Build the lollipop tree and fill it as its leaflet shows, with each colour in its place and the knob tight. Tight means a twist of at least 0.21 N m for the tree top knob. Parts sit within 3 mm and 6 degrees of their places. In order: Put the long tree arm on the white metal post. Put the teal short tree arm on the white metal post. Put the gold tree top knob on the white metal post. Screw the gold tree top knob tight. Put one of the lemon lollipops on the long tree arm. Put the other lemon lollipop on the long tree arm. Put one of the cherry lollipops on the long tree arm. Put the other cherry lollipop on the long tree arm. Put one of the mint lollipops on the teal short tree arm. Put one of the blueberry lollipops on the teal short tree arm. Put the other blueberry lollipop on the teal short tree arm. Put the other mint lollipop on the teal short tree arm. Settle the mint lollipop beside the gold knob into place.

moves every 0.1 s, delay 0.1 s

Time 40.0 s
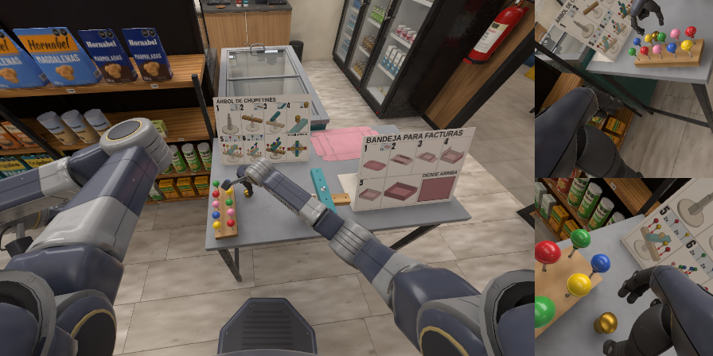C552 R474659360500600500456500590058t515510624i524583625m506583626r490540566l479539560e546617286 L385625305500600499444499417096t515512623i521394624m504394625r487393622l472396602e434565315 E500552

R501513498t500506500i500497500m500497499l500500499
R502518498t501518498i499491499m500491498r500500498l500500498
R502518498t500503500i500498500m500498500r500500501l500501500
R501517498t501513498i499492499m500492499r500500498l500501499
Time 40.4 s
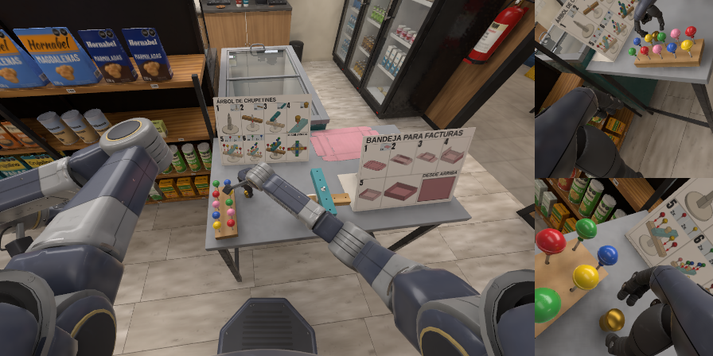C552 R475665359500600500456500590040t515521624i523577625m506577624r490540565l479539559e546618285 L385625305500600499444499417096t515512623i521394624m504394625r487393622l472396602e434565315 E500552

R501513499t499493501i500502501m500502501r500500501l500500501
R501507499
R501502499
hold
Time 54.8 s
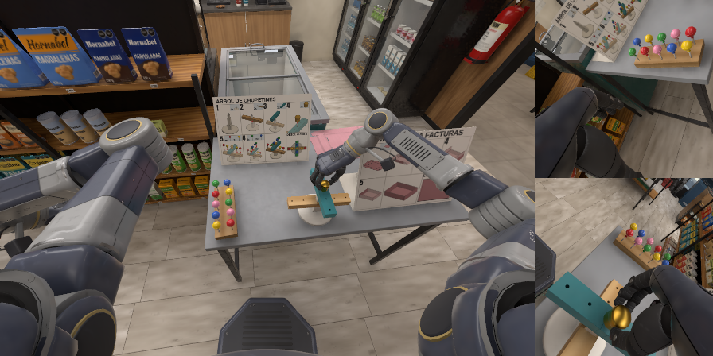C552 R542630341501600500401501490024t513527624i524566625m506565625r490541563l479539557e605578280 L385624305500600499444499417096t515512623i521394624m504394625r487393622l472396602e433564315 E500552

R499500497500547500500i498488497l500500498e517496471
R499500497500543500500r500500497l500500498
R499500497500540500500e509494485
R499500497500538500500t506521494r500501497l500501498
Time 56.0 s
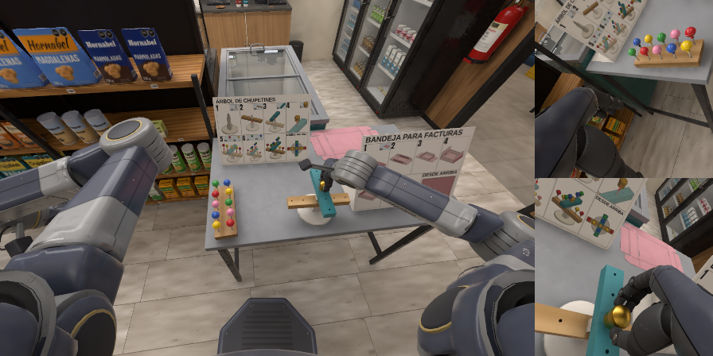C552 R542630341499600500531500595024t514527624i524566626m506565625r490542556l478541551e603588277 L385624305499600499444499417096t515512623i521394624m504394625r487393622l472396602e433565315 E500552

R497500498500521499500e480505519
hold
hold
Rt507520494m499489496r500501500l500501499
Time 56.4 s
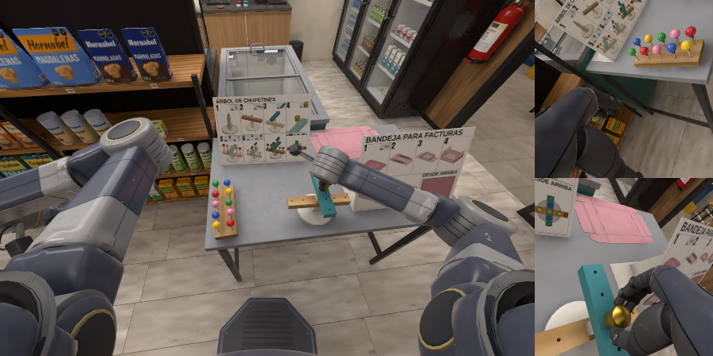C552 R542630341500600501564500576023t514527624i524566626m506565625r490542556l478541551e595591285 L385624305500600499444499417096t515512623i521394624m504394625r487393622l472396602e433564315 E500552

Rt504511497i499493498m500494498l500501500
R497500499499497500500t500501500i500499500m500499500r500499500l500500501
R497500499499486500500t499499500i500501500m500501500r500499500l500499501
R498500499500467500500t499498500i500502500m500503500e524490478
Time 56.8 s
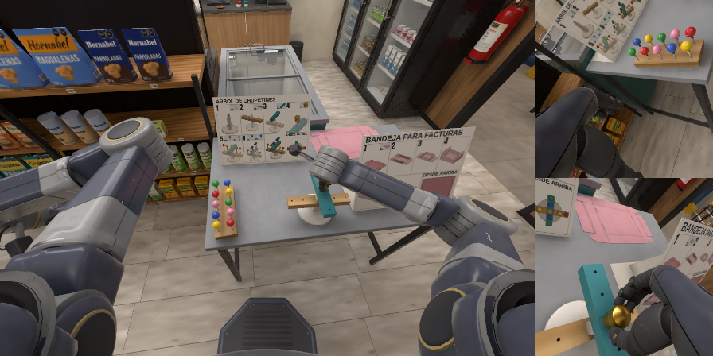C552 R542630341500600500562500579026t514526624i524567626m506566625r490542556l478541552e597590284 L385624305500600499444499417096t515512623i521394624m504394625r487393622l472396602e433564315 E500552

R499501498500453500500t500497500i500503500m501503500
R500500498500448500500t501494500i500506500m501505500r500500502l501500501e534481462
R500500498500449500500t501496500m500505499r500500504
R500500498500452500500r500499503l501499505e523460481
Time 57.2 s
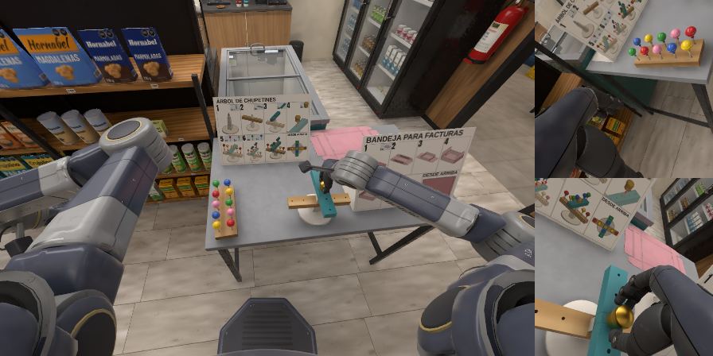C552 R542631341500600499508501600033t513523624i524571626m507571626r490542557l478541552e607585273 L385625305500600499444499417096t515512623i521394624m504394625r487393622l472396602e433565315 E500552

R500500499500455501500t501499500i499500500m500501500r500499506e518439495
R502499500501461501500l500499503e509447501
R503498501501466501500r500500504l500500502
R502498501500466500500r500500502l500500502
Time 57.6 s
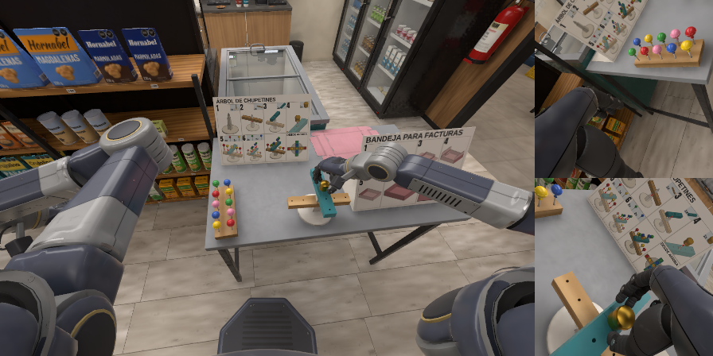C552 R542631340501600499444501583038t515520624i524573626m506574625r490540563l478540557e615565268 L385625305500600499444499417096t515512623i521394624m504394625r487393622l472396602e433565315 E500552

R500499500500464500500r500500502e495514508
R500499499500461501500e491517514
R500499500500458501500l501500501
R500500500500453500500e481513529
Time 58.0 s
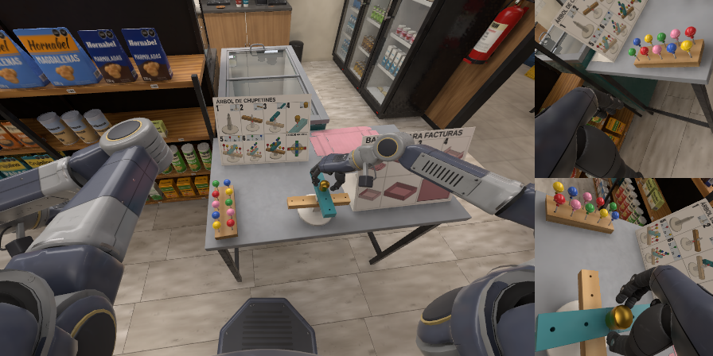C552 R542630341500600499407501536038t515520624i523573626m507574625r490540566l478540559e611571273 L385625305500600499444499417096t515512623i521394624m504394625r487393622l472396602e433565315 E500552

R499500499500449500500
R499499499500448500500e469498542
R499499499500448500500
R499499500500448500500e460492541
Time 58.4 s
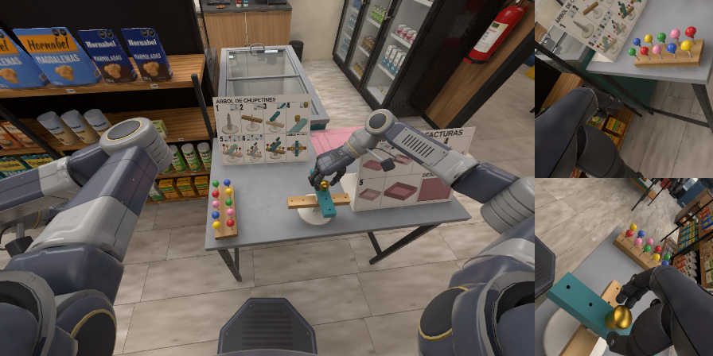C552 R542630340500600500404500471038t515520624i523573626m507574625r490540566l479540559e603572285 L385625305500600499444499417096t515512623i521394624m504394625r487393622l472396602e433565315 E500552

R499500500500448499500
R500500500501448499500e458489533
R500500499501456499500
R501499499500476499500
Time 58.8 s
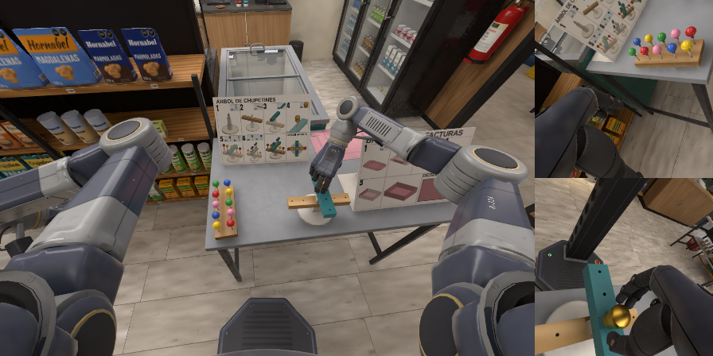C552 R542630341499600500460500408038t515520624i523573626m507574625r490540566l479540559e584568303 L385625305500600499444499417096t515512623i521394624m504394625r487393622l472396602e434565315 E500552

hold
hold
R501499499501500499500
hold
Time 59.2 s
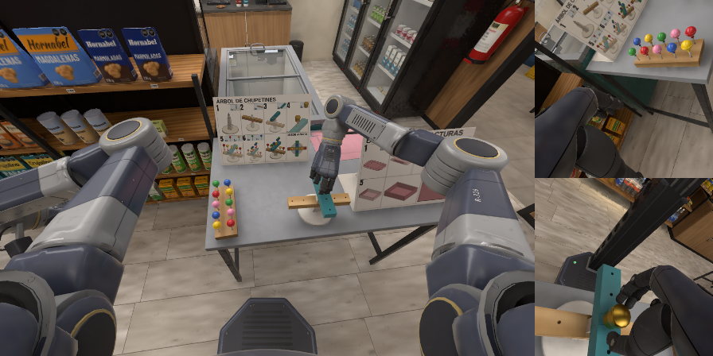C552 R542630341500600499472499404038t515520624i523573626m507574625r490540566l479540559e583567304 L385625305500600499444499417096t515512623i521394624m504394625r487393622l472396602e434565315 E500552

Rt500504500i500493499m500495500
R501500499500502500500
R502500499500505500500t500504500i500494500m500495500
R502500499500508500500t500503500i500501500m500495500
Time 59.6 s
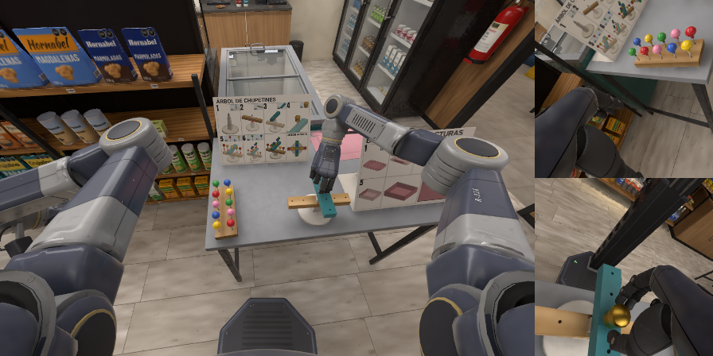C552 R542630341500600500471500404031t515523624i524569625m507570625r490540566l479540559e583567303 L385625305500600499444499417096t515512623i521394624m504394625r487393622l472396602e434565315 E500552

R501500499500515500500t500503500i500501500m500495500
R501500499501532500500t500504501m499500500e521504487
R501500499501545500500t500501500i500498500m500498499
R502499498500550500500t501508498i499494499m500494498r500500498l500500499e537509468
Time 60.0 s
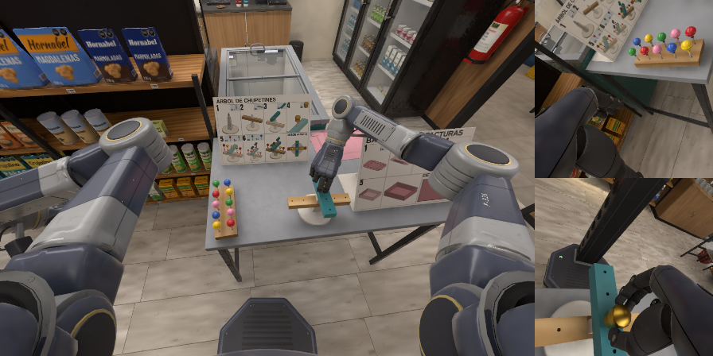C552 R542631341501600500446501416028t515526624i524570626m506567626r490540566l479540559e589569300 L385625305500600499444499417096t515512623i521394624m504394625r487393622l472396602e434565315 E500552

R501499497500551501500t502516495i499490498m500490496r500500497l500500497e537507464
R501499498500551501500t503520494i499490497m499488496
R500499498500551500500r500500497l501500498e531503460
R500498498501552500500t504520494i498490497m499488496r500500497l501501498
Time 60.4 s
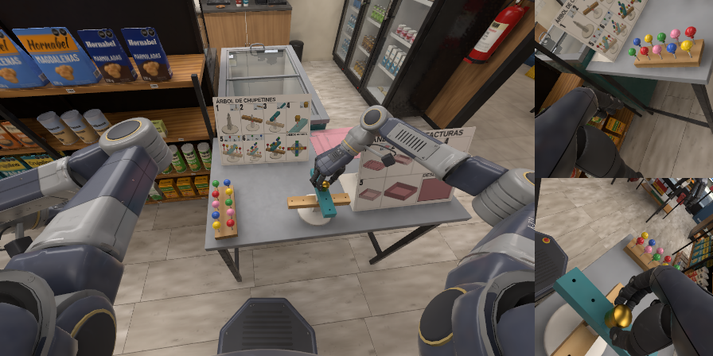C552 R542631341501600500403501476024t514527624i524567625m506566625r490540563l479540557e604572285 L385624305500600499444499417096t515512623i521394624m504394625r487393622l472396602e433565315 E500552

R500498498501549501500l501501498e522489467
R499498498501543501500r500500497l500500498e516475478
R500499498500539500500l500500498
R499499498500536500500e503464498
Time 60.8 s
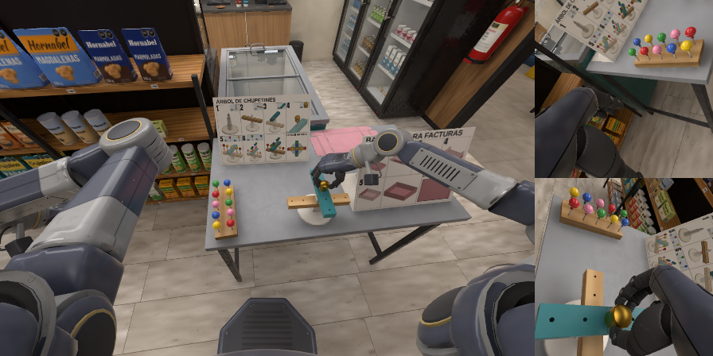C552 R542631341501600500411501546024t514527624i523567625m505565625r490540560l479540554e613567271 L385625305500600499444499417096t515512623i521394624m504394625r487393622l472396602e433565315 E500552

R499499497501532500500r500501497l500501498e499472502
R499499497501530501500e501495499
R499499497500530501500
R499499497500533500500
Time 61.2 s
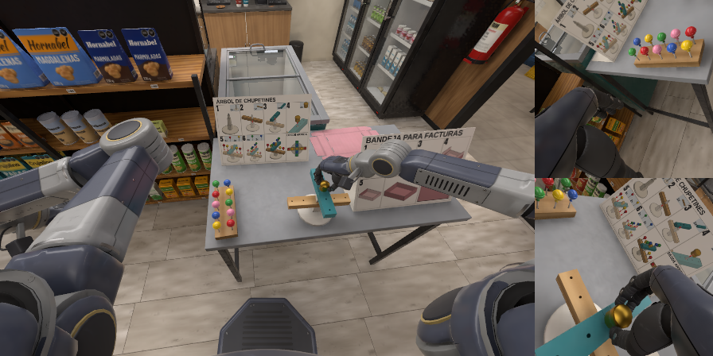C552 R543631341500600499444501583024t514527624i523567625m505565626r490541557l478541552e614557269 L385625305500600499444499417096t515512623i521394624m504394625r487393622l472396602e433565315 E500552

R498499498501536499500r500501499l500501499
R498499498501540499500e487525521
R498499498500546500500
R498499499500550500500i499489497r499502499e471522539
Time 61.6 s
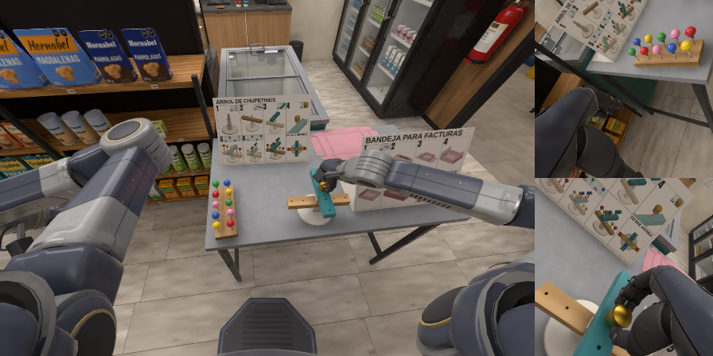C552 R542631341500600499494501600024t514528624i523567625m505566626r490542556l478542551e612565274 L385625305500600499444499417096t515512623i521394624m504394625r487393622l472396602e433565315 E500552

R498499499500551499500
R498499499501541499500e466515534
R498499499501521499500
R499499499500506499500
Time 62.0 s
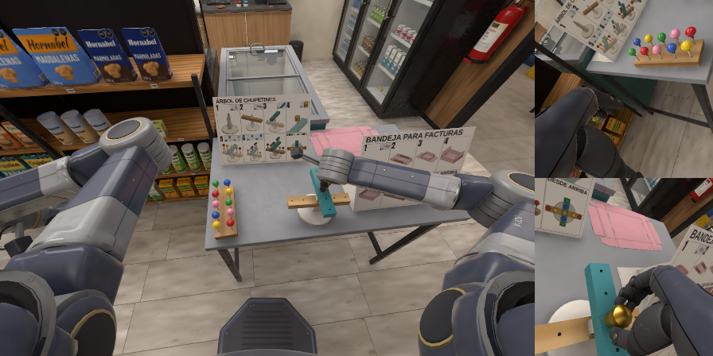C552 R542631341499600500560501580024t514527624i524567625m505565626r490543556l478542551e600574289 L385624305500600499444499417096t515512623i521394624m504394625r487393622l472396602e433564315 E500552

R499499499
hold
Rt502511497i499494499m500493498
R499499499500497499500t500501500i500499500m500499500
